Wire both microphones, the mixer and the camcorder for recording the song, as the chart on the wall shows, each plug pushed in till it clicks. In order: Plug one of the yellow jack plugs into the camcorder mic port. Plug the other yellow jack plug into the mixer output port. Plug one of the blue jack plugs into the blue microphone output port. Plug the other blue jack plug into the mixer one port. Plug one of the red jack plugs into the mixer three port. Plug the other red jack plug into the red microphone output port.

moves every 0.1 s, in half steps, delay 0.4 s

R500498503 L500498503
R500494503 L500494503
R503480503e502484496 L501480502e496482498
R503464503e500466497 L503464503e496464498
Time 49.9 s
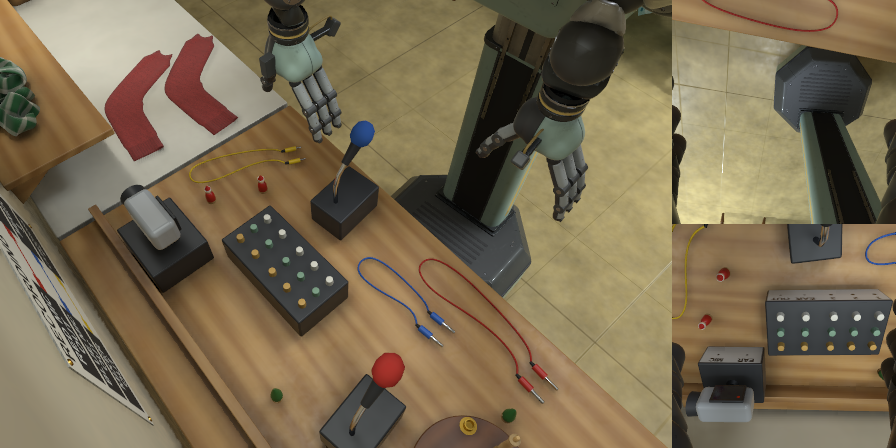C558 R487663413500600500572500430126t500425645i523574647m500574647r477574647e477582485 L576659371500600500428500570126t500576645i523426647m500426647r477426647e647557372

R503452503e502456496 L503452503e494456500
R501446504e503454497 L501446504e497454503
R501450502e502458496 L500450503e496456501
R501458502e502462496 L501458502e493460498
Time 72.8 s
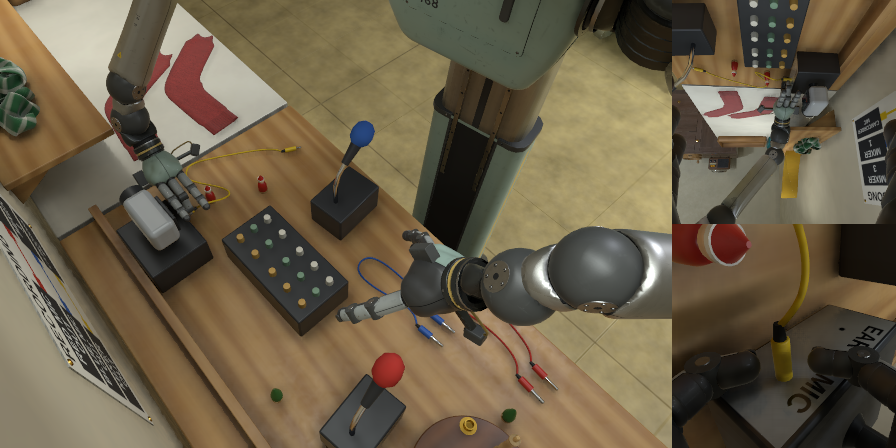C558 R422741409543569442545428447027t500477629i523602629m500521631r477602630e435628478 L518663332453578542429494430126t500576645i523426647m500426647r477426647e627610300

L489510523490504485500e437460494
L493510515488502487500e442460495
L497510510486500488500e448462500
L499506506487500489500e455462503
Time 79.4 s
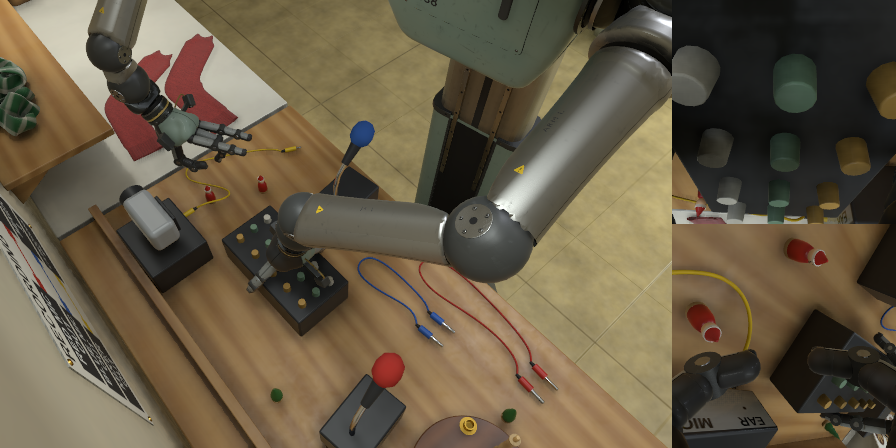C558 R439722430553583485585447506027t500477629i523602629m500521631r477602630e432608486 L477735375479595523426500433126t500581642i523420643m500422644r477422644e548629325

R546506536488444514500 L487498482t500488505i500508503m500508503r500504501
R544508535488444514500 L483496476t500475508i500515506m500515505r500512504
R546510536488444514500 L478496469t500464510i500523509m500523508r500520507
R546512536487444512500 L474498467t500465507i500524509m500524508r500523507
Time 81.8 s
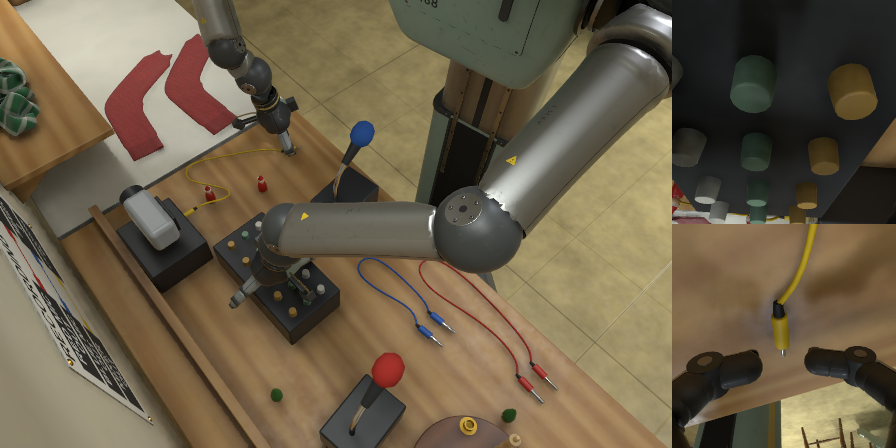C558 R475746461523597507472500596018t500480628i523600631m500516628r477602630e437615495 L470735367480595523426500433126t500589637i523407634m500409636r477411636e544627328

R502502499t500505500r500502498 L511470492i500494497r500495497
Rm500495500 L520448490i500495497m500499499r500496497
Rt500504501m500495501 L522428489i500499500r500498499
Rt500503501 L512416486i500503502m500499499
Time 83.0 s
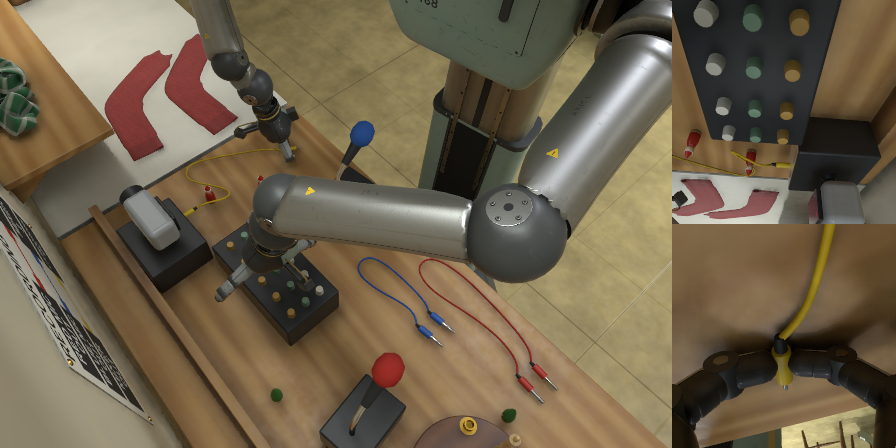C558 R475751461523597508472499596005t500487628i523603628m500509629r477597634e436618492 L470708360479595522426500433126t500596630i523407634m500406634r477406634e549611317

Ri500494505
Rr500497502
L503498500
Lt500497503i500499500m500502502r500497499
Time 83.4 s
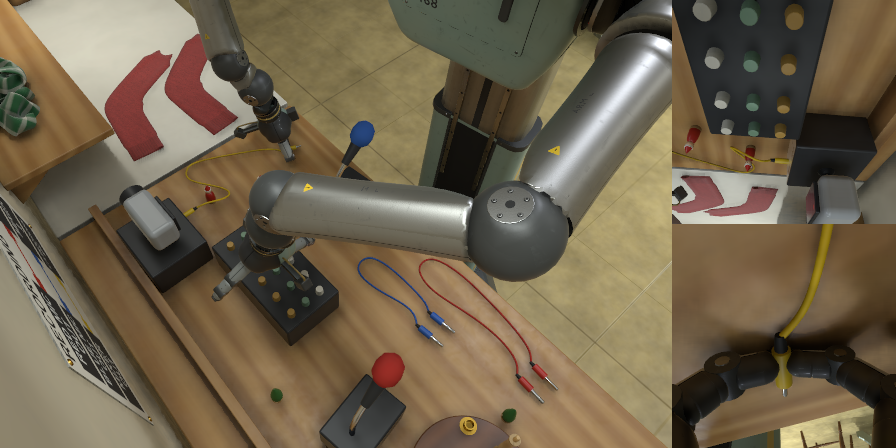C558 R475751462523597508472498596004t500488627i523603629m500509630r477590639e436618492 L470708360480595523426500433126t500596630i523405633m500406634r477406634e549611317

Lt500491508i500496498m500508507r500495498
Lt500484512i500498500m500516511r500494497
Lt500482512i500497499m500518511r500498500
Lt500485509m500514508r500496498
Li500498499r500497498
Li500497498
hold
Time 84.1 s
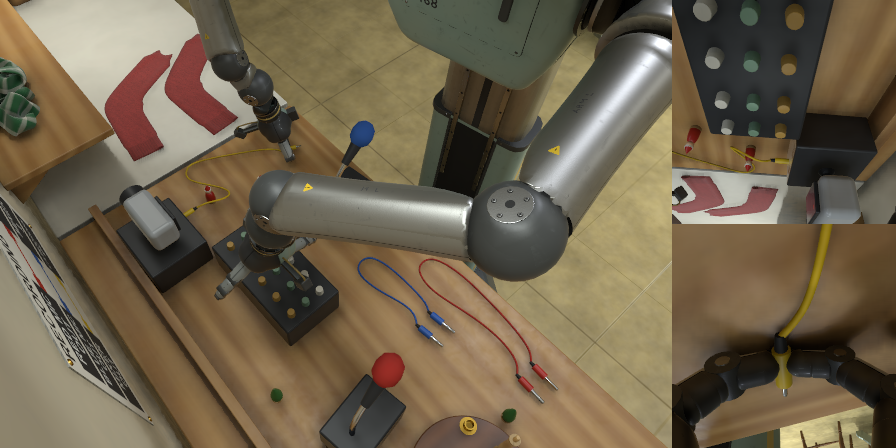C558 R475751462523597508472498596004t500488627i523602629m500509630r477590639e436618492 L470708360480595523426500433126t500585640i523401632m500418643r477400631e549611317

R503496498 L500498500t500497500m500503500
R502478496497502500500 L486496500497498507500t500495500m500506500
R503456493499506498500i500494505 L467494499496494515500t500492500m500509500
R510438493504520499500t500513492i500494505m500478485r500498501 L451494500495490523500t500490500m500510500e495506506
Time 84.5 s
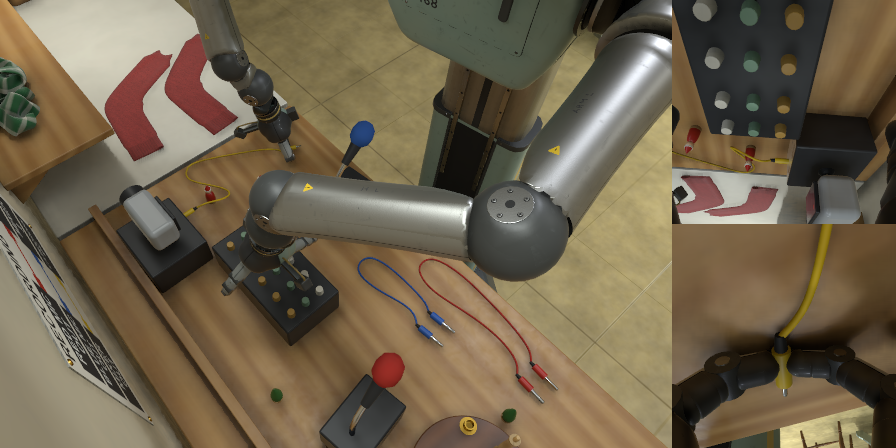C558 R475751462523597508472498596004t500488627i523602629m500509630r477590639e436618492 L470708360480595523426500433126t500576645i523398629m500426647r477397629e549611317

R517430490510534500500t500509495i500494505m500483490r500498501 L438496500493488527500t500489500m500510500
R523428484516548498500t500507496i500493505m500486492r500498501 L432496502492488530500t500491500m500510500
R529432482520560498500t500509495i500493505m500484490r500497501 L431496500493488532500t500493500m500511500
R529434479522566499500t500511493m500481487 L433498496492488530500t500494500m500511500
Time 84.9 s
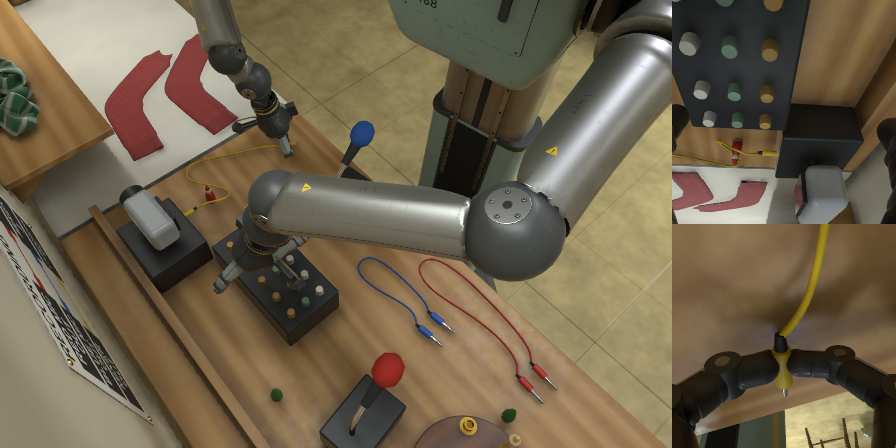C558 R475742460524597508479497598004t500488628i523596634m500509630r477588641e437613496 L463707360469593519429491430115t500568645i523397629m500435647r477397629e549611318

R527432476522568499500t500513492i500496502m500479485r500497501 L433500496490488531500t500494500m500511500
R526438474522566497500t500514490i500499501m500477482r500496502 L438506500492488530500t500493499m500511496
R522448469521566495500t500516489m500475480r500495502 L450514502494490526500t500492499m500511492
R516460464521566495500i500498501 L470524502496492518500t500492499m500511488
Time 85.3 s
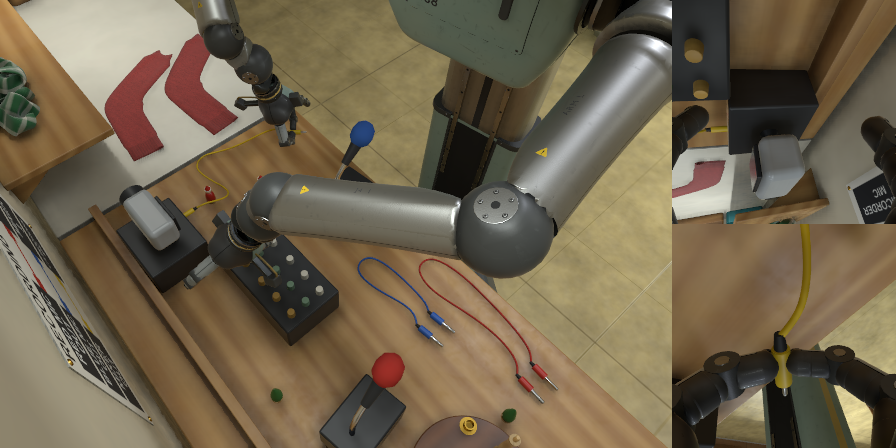C558 R480727456528596510522484596004t500488628i523589640m500509630r477584643e438608500 L447707359449585510440472425094t500559645i523397629m500447647r477397629e547616320

R505472459519564492500t500517489i500499500m500474480r500497501 L490526500497496510500t500491499m500510487
R501486453518562487500m500473479 L500518500t500491496m500510491
R496500449515562487500i500498501 L503506500500500503500t500491493m500510495
R493512446512560486500i500496502 Lt500491489m500511498
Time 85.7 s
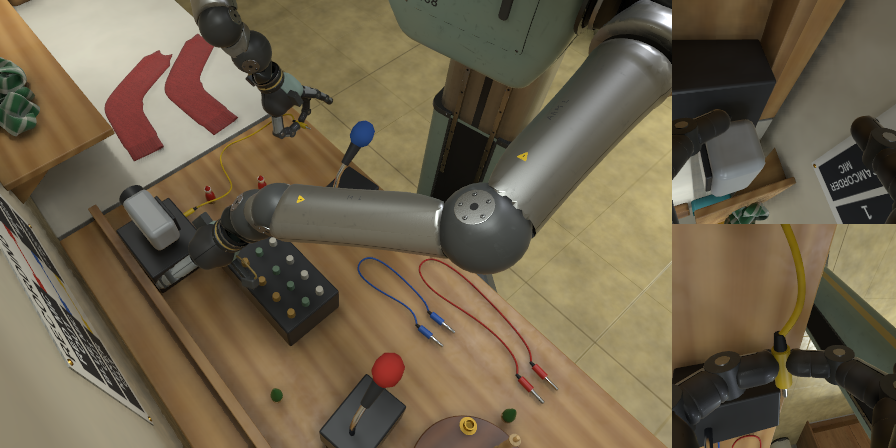C558 R484716450535593508564470571003t500488628i523588641m500509630r477579644e438606500 L435710359434575502451459423071t500551645i523397629m500462640r477397629e545623325

R489520444510558486500 Lt500490487m500506499
R489526444507556485500 Lt500490490m500505500
R492528447504554485500i500497501e493512483 Lt500491494
R494528450503554483500 Lt500493498e494496502
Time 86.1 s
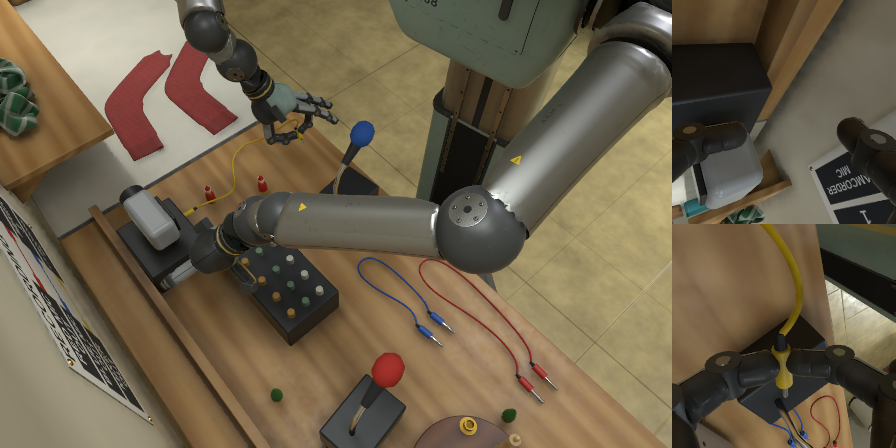C558 R483715439546589500585456530003t500488628i523585642m500509630r477578645e436607497 L434712359432574501453458423048t500540639i523397629m500474631r477397629e545625326

R492528451501554484500i500497501 Lt500494500
R496530453498550484500i500497501 Lt500494501
R498534452497550485500 Lt500495499m500504498r500501501
R499534454497550485500 Lt500499500m500501500r500500501
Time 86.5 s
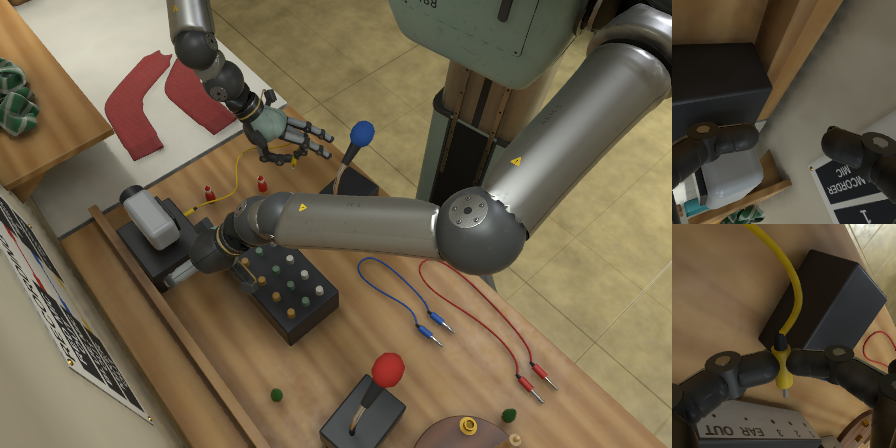C558 R481721426553583483583445492003t500488628i523580644m500509630r477578645e435610493 L434713359432574501453458423033t500529628i523397629m500478631r477397629e545625326

R500534456497550485500 Lt500498500
R499540457496544488500 Lt500497499i500501501m500506498r500502502
R497546461497534492500 Lt500498500i500500499m500499500r500501500
R495546469497522495500 Lt500499500r500499499
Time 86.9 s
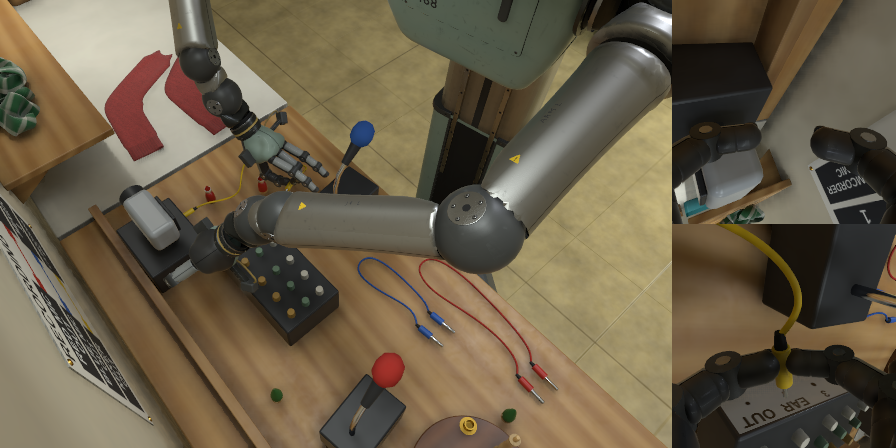C558 R480729416553576462566435463003t500488628i523578645m500509630r477578645e435615492 L434712359432574501453458423026t500524628i523397629m500481630r477397629e545624326

R496538481499512498500 Li500499499
R499522491t500515490m500475481r500499501 Li500496497r500496496
R502506499498502501500t500514491i500499501m500477483 Li500496496r500497497
Rt500510494i500496502m500482488r500496502 Li500498498
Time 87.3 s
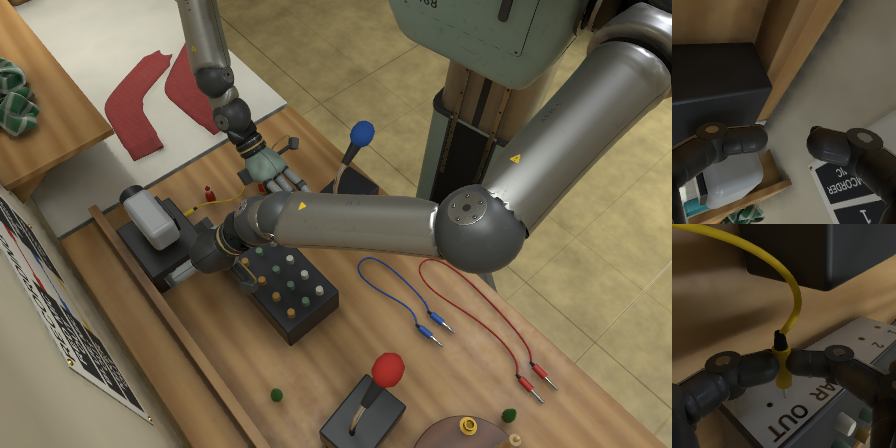C558 R479738407547571447549430449003t500488628i523578645m500509630r477578645e436624487 L434712359432574501453458423023t500522628i523399631m500481630r477400632e545624326

Rt500507496i500497501m500486492r500497501 Lr500497497
R502496499i500499500r500499500 L503500500
R496494498m500486491 L501510502
R490494497502502499500 L501520502
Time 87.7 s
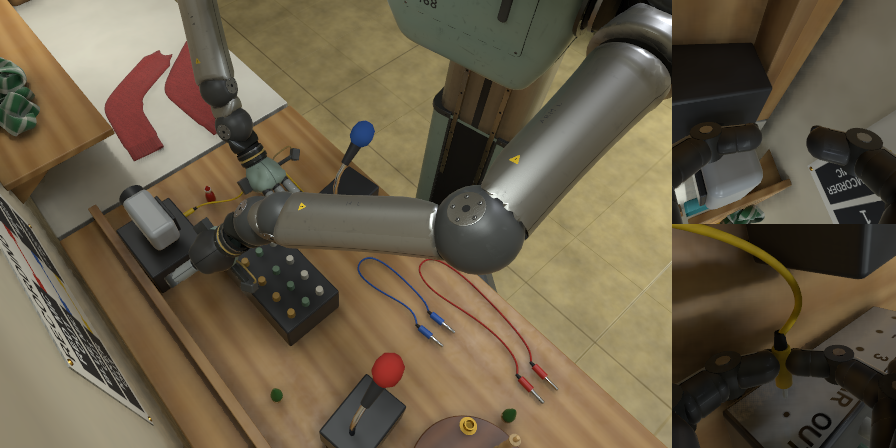C558 R479742405546571446548429448003t500488628i523577645m500508630r477577646e437626486 L434712359432574501453458423025t500522629i523397629m500480630r477400631e545624326

R490496497 L501520502
R495496496t500508495i500502500r500502499 L503516500
R497496495 L503514500
R497496495 L502512499
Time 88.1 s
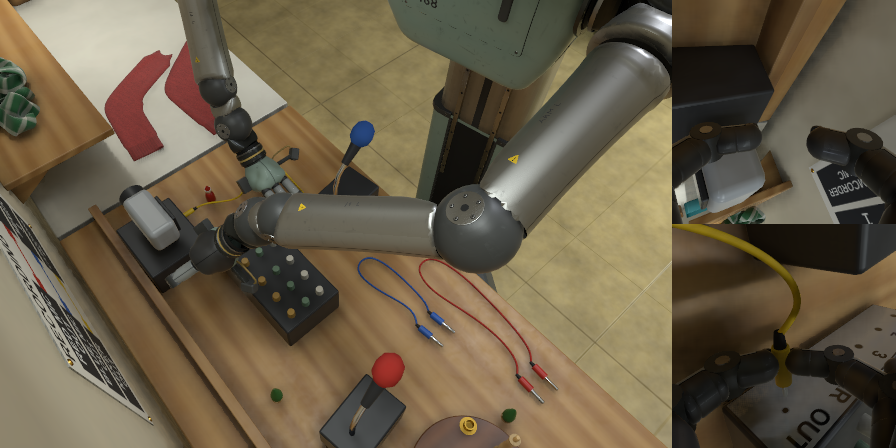C558 R477741405545571446547429447004t500488629i523576646m500508631r477576646e437626486 L434715359432574501453458423025t500523629i523397629m500480630r477400631e544626327

R497498495 L503510500
R496500498
R495500496
R495500496
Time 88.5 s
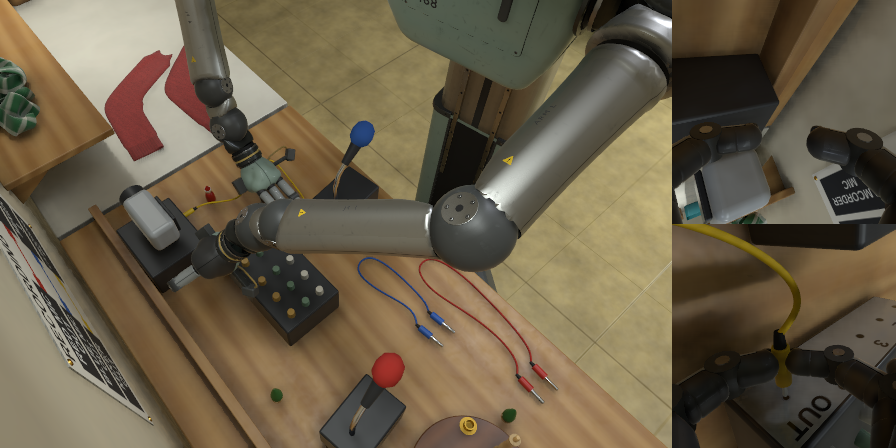C558 R476740404545571446547429447004t500488629i523578645m500509631r477577645e436625486 L434718359432574501453458423025t500523629i523396628m500480630r477400631e544628328

R495498496 Li500502501
R494498495t500509495m500485490
R494498495t500511493m500482487 Li500502502
R493498493t500512492m500479485 Li500500501
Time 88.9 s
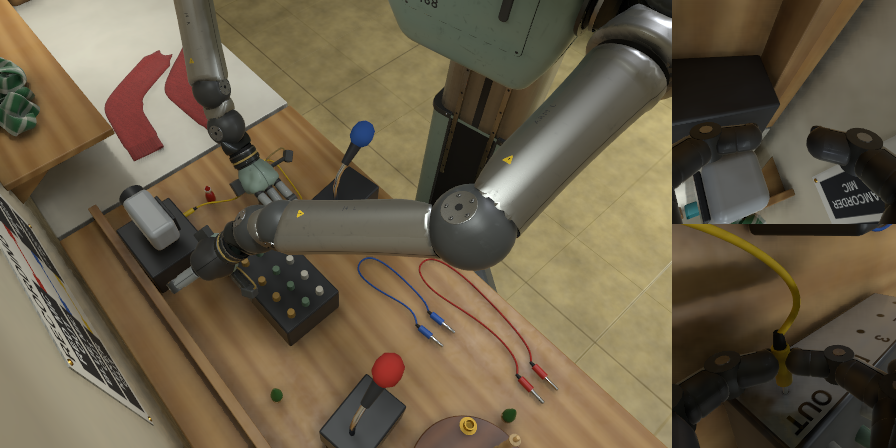C558 R475741403546571446547429447004t500488629i523578646m500509631r477577645e436626485 L434718359433574502452459422025t500523629i523397628m500480630r477400631e544628329

R490498493t500514491m500477482
R490498493t500515490m500475480 Li500502502
R489496491t500517488m500473477 Li500500499
R487496489 Li500501500
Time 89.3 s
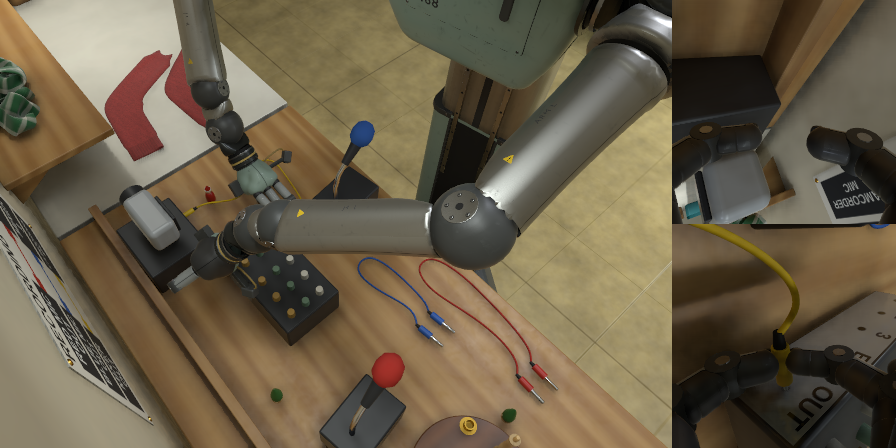C558 R474741403546571446547429447004t500488629i523578646m500509631r477577645e436626485 L434718359433574502452459422025t500523629i523397629m500480630r477400631e544628329

R483496487 Li500501501
R482496486 Li500499499
hold
Li500498498
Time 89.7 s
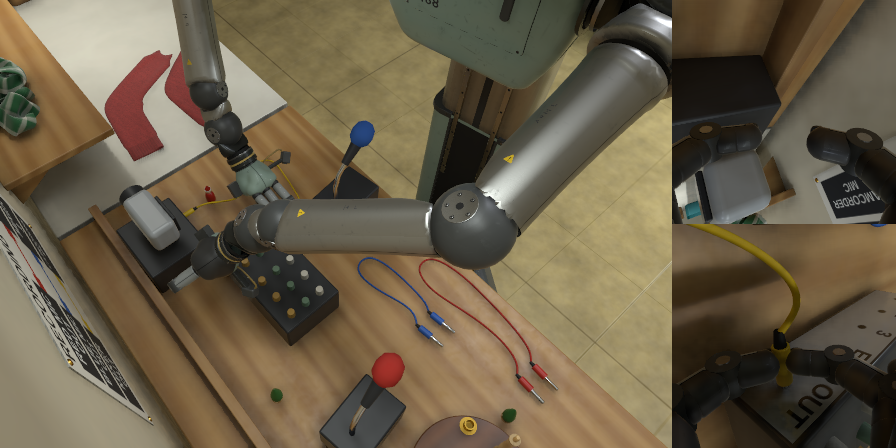C558 R474741402546571447547429447003t500488629i523578646m500509631r477577645e436626484 L434718359433574502452459422025t500523629i523398630m500480630r477400631e544628329

hold
Li500498498
hold
R487496489498502501500 Li500498497
